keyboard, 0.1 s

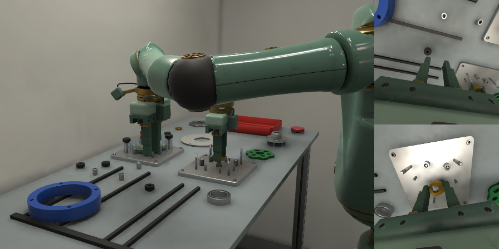R 89 329 1005, 0 100 0, 39 0 92, 32. L -86 278 897, 0 100 0, 46 0 89, 28. Base. Camera 1195, 0 24 97, 100 0 0

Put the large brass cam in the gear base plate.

R> d1 f2 x32
